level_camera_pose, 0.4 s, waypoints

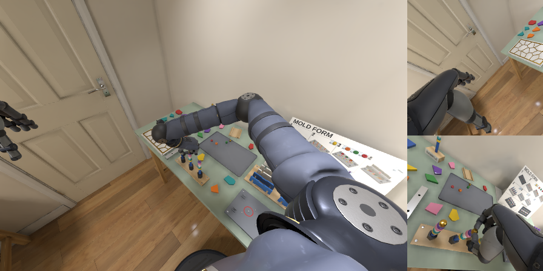R -67 524 424, 0 100 0, 86 0 50, 2, tips 17 34 105, 18 58 108, 6 45 64, -10 42 58, -22 41 52. L -441 234 235, 0 100 0, 51 0 -86, 96, tips 15 12 123, 21 -106 124, 4 -106 125, -13 -107 122, -28 -104 102. Base. Head -31 44. Camera 672, 0 69 73, 100 0 0
R483631356500600500586500550002t500500500i500500500m500500500r500500500l500500500 L390558309500600500551500414096t500500500i500500500m500500500r500500500l500500500 B500500500 E500500

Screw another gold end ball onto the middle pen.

R483631356500600500586500550004t500498500i500502500l501499501 E501500
